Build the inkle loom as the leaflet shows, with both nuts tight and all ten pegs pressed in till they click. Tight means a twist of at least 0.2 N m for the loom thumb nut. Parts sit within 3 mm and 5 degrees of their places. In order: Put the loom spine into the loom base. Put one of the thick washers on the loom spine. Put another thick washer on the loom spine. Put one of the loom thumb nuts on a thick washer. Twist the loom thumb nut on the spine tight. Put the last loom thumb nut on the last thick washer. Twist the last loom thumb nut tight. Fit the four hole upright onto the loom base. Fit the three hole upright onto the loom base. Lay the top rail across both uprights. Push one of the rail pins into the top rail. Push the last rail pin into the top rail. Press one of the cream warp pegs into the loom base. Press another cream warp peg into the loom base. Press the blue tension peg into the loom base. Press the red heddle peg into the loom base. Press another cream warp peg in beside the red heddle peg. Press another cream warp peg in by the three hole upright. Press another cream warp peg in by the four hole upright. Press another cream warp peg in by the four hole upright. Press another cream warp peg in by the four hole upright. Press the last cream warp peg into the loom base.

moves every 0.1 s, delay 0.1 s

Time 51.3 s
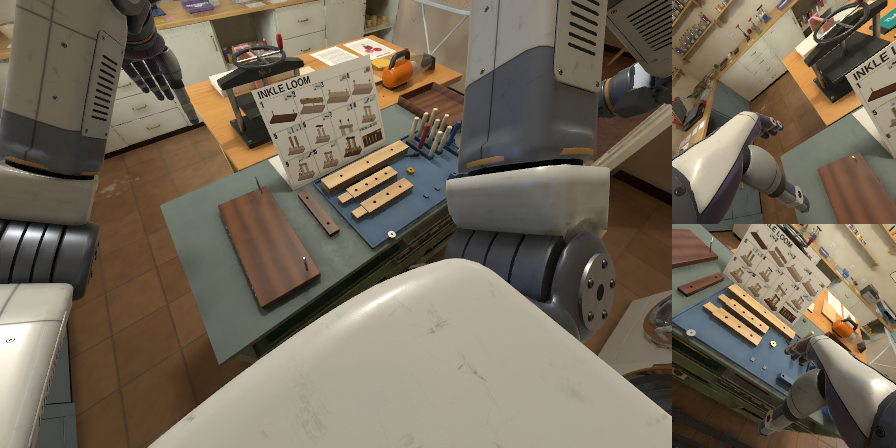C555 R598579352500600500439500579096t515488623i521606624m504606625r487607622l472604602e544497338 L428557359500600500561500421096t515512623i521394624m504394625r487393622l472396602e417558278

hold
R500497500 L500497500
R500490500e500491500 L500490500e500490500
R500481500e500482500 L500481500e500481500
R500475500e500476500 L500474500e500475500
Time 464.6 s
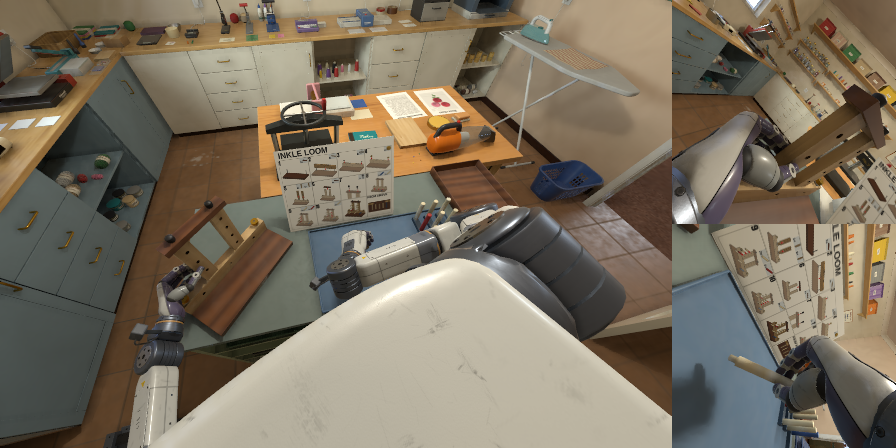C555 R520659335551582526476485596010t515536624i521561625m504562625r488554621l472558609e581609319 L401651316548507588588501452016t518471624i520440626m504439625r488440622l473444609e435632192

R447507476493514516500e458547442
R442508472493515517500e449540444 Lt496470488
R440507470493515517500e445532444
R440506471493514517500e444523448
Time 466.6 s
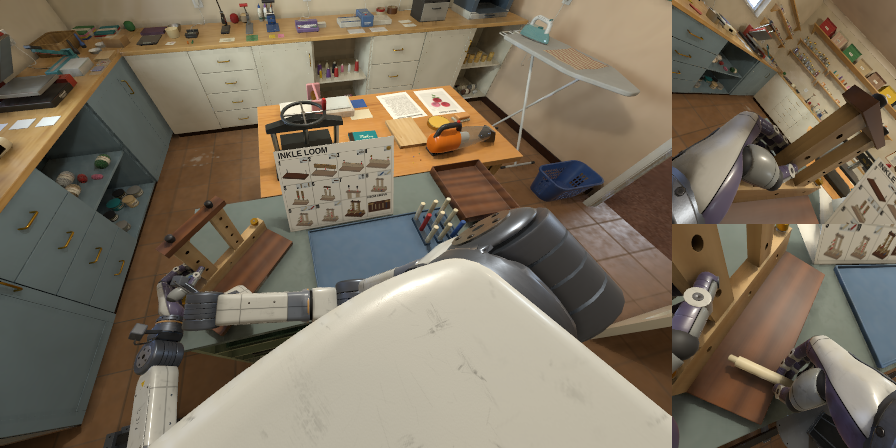C555 R426674293465591478546537581010t515536623i520561625m504561625r488554621l472558609e514628287 L401651316548507588588501452016t516471625i520440626m504439625r488440622l474443609e435632192

hold
hold
R499501502t502521491r499500500
Rt502520492m500492496
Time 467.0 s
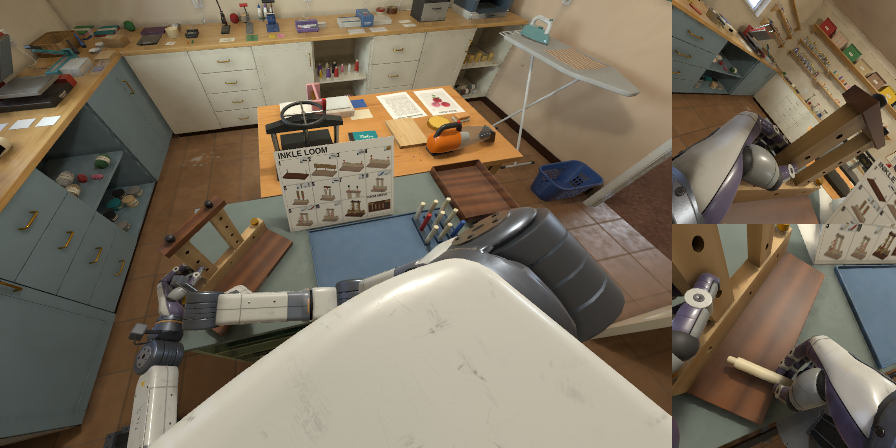C555 R426674293465591478546537581010t515536624i521560625m505561625r488556622l472558609e514628287 L401651316548507588588501452016t515471625i520440626m504439625r488440622l473443609e435632192

hold
Ll501501500
hold
hold
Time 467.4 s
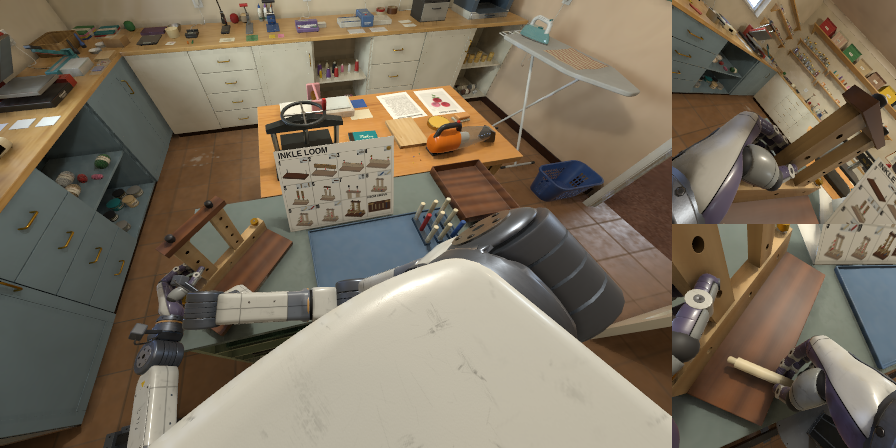C555 R426674293465591478546537581010t515536624i521560625m504561625r487555622l472558609e514628287 L401651316548507588588501452016t515471625i520440626m504439625r488440622l473443609e435632192

Re498498508
Re497494523
R499501502e495489535
Re493485539
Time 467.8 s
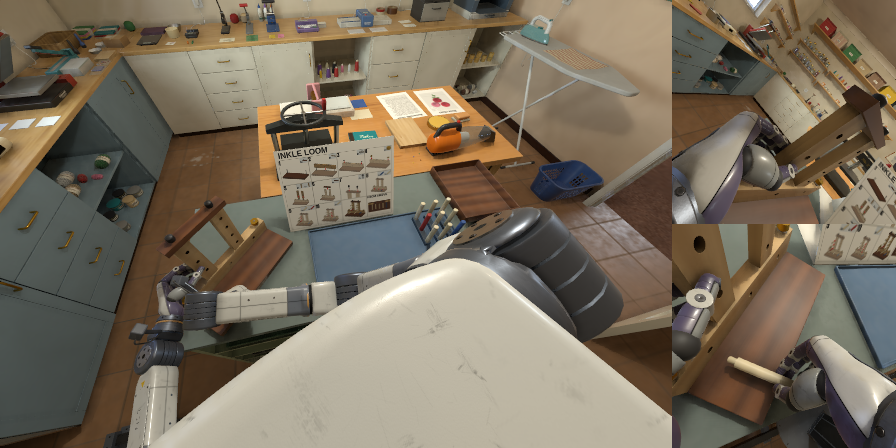C555 R426674293465591479546537581010t515536624i521560625m504561625r487555622l472558609e513627291 L401651316548507588588501452016t515471625i520440626m504439625r488440622l473443609e435632192

Re492482537
Re490480535
Re489478533
Re488478530
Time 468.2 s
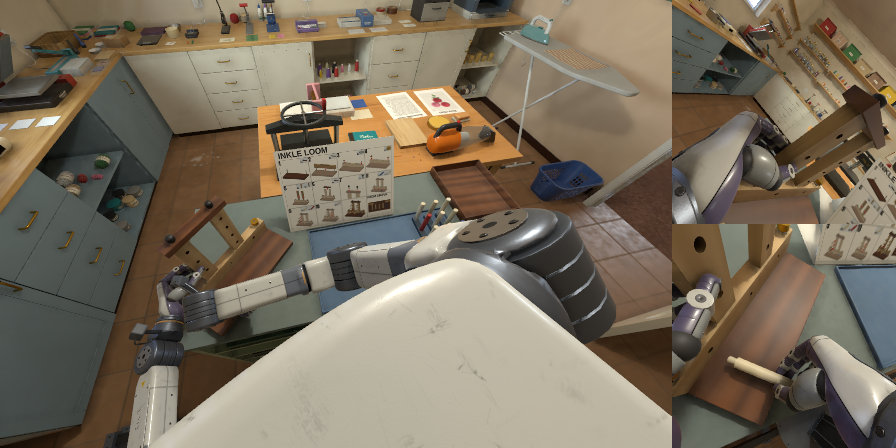C555 R425674293464591479546537581010t515536624i521560625m504561625r487555622l472558609e510620305 L401651316548507588588501452016t515471625i520440626m504439625r488440622l473443609e435632192

R496500502499501500500
R493499503500501501500 Lt494471487m500505498l501501500
R490499503501502502500e493497500
R489499504501502502500
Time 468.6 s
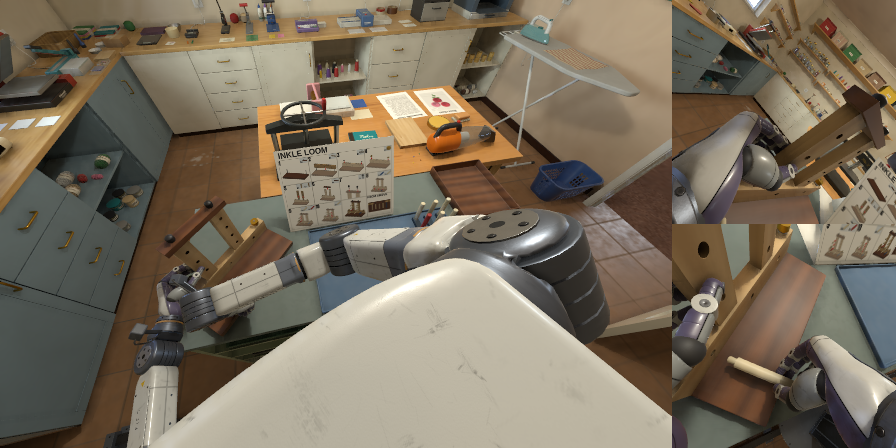C555 R424674294463591479546537581010t515536624i521560625m504561625r487555622l472558609e506615312 L401651316548507588588501452016t515471625i520440626m504439625r488440622l473444609e435632192

R489500504501502502500
R491499503
R494500502500501501500
hold
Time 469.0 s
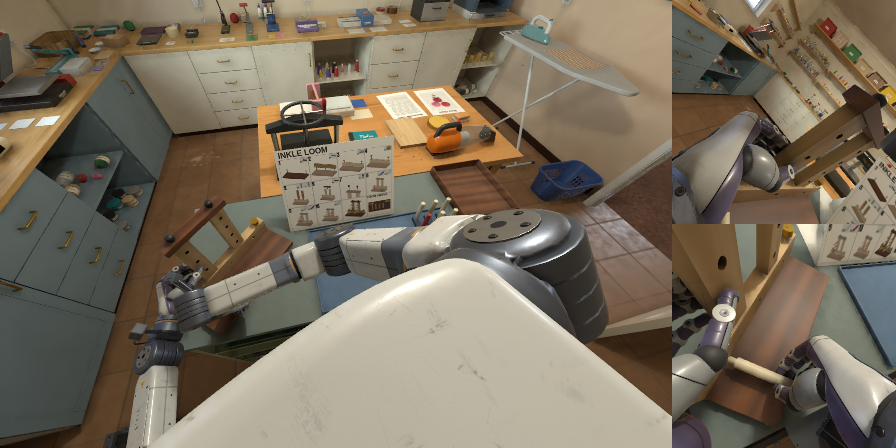C555 R420673295461590482547537580010t515536624i521560625m504561625r487555622l472558609e504613312 L401651316548507588588501452016t515471624i520440625m504439625r488440621l473444609e435632192

hold
hold
R500500500
R501500500t503520492m500492497r501499499
R500500501500501500500
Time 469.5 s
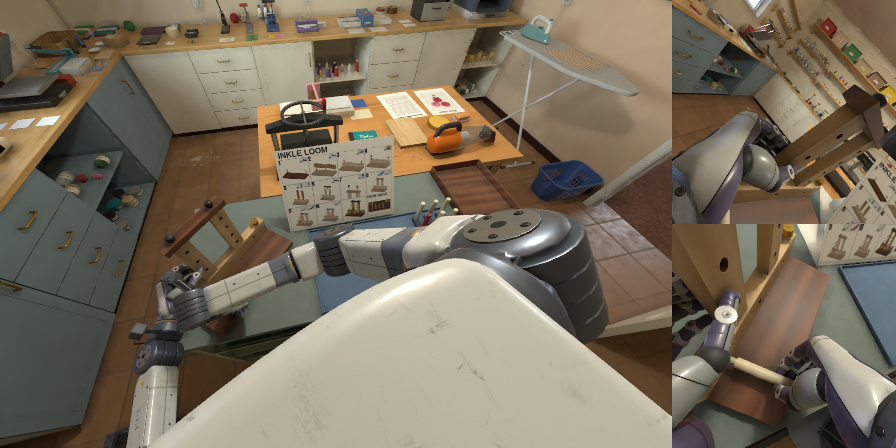C555 R420673295460590481547537580010t515536624i521560625m504561625r487555622l472558609e503613312 L401651316548507588588501452016t514471624i520440625m504439625r488440621l473444609e434632192

hold
hold
R498501501
R497501502e496496501
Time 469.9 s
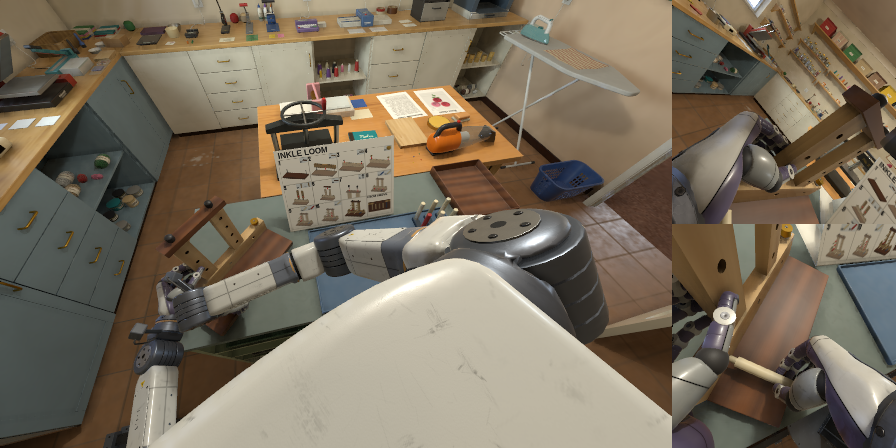C555 R420673295460590482548537579010t515536624i521560625m504561625r488555621l472558609e503613312 L401651316548507588588501452016t514471624i520440625m504439625r488440621l473444609e434632192

R496500503e494494503
R495500504t503519492i499487495r500499500e493493504
R495500503e493493504
R495500503e494494503 Lt496471489m500505499
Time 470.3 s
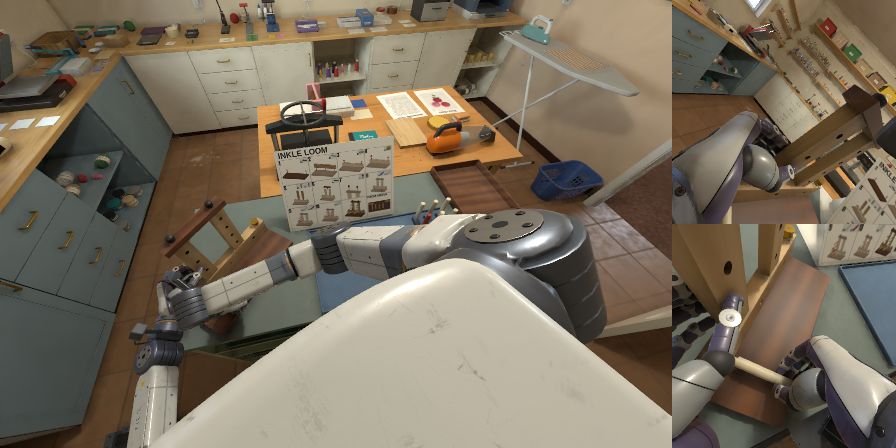C555 R419673295460590482548537579010t515536624i521560625m504561625r488555621l472558609e502612313 L401651316548507588588501452016t514471624i520440626m504439625r488440622l473444609e435632192

Rt503520492
Rt504521492i499486495
Rt504522492
hold
R497500502
R500500501t504521492
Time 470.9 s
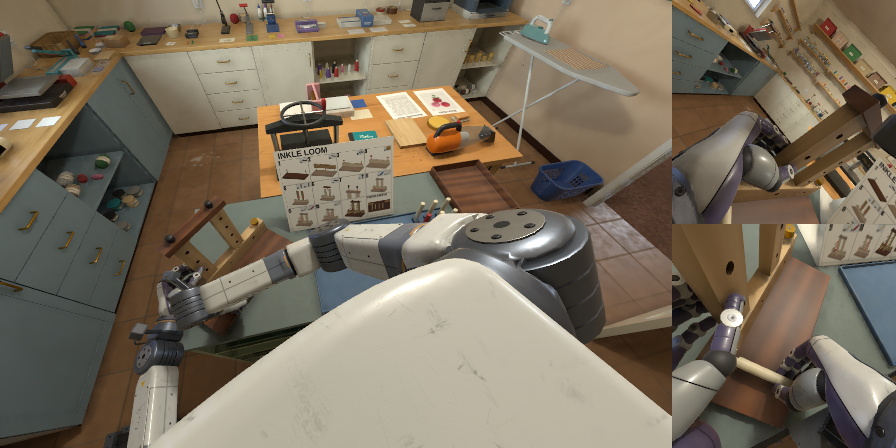C555 R418673295461590482548537579010t515536624i520561625m504561625r487555621l472558609e500611313 L401651316548507588588501452016t514471624i520440626m504439625r488440622l473444609e434632192

R501500500
R502501500t503520492i500486495
hold
R501501500t502519492i500487495m501493497r500501500
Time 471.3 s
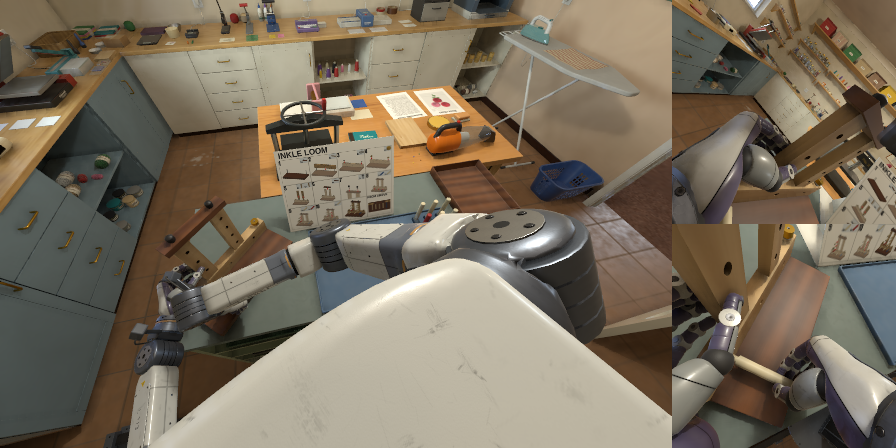C555 R419673295460590482548537579010t516536624i520561625m504561625r488554621l472558609e502611314 L401651316548507588588501452016t514471624i520440625m504439625r488440621l474444609e435632192

Rt502519493
Ri500487496
Rr500499500
hold
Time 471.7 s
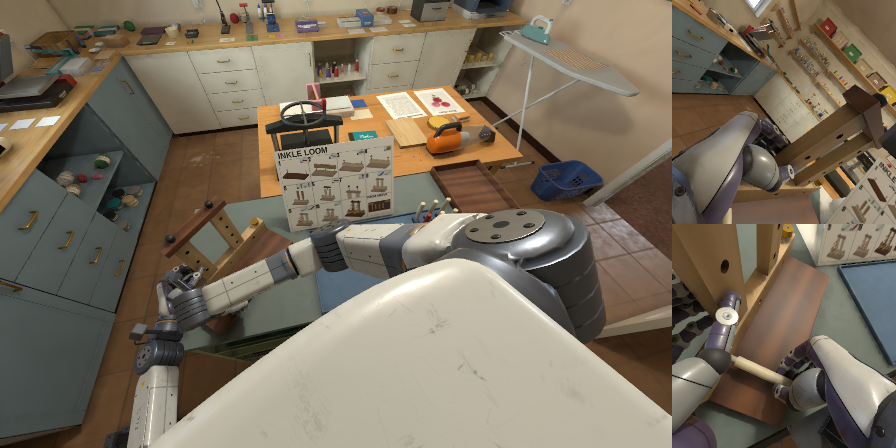C555 R420673295460590482548537579010t516536624i521560625m504561625r488555621l472558609e502611314 L401651316548507588588501452016t514471624i520440625m504439625r488440621l474444609e435632192

R500501501500499500500
R500502500500498500500
R500502501500498500500t502518494i499489496m500494498r500501500
R499501501
